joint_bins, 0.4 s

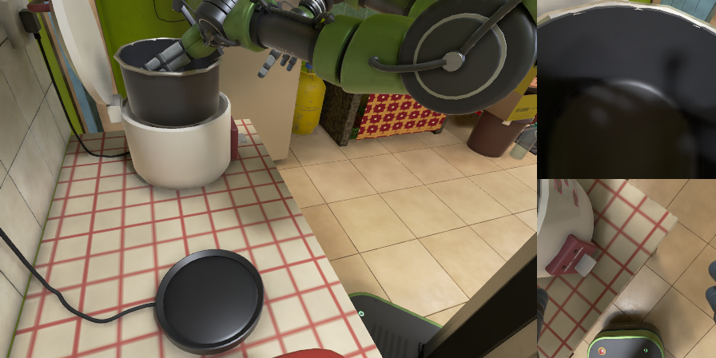R joints 9 10 90 50 -85 77, 608 -198 228, 38 12 -92, -2 -99 -13, 126, tips 0 -75 146, 12 74 147, -12 74 147. L joints -16 22 69 39 -39 71, 761 24 258, 78 7 -63, 8 -100 0, 126, tips 0 88 138, 12 -84 143, -12 -84 143. Torso joints 826. Camera 296 524 507, 30 -71 -64, -89 -44 8

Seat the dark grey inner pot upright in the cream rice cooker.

128 128 128 128 128 128 255 128 128 128 128 128 128 128 128 128 128 138 79 172 156 75 255 128 128 128 128 128 128 128 128 128 128
